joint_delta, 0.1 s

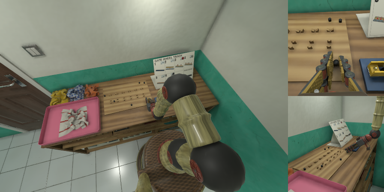R joints -1 -10 86 99 -1 -47 1, 517 11 40, 79 2 -62, 3 -100 -1, 14. Torso joints 255. Base. Camera 42 175 931, 50 -13 -85, -25 -97 0

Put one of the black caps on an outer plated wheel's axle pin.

R500491494510500505500496
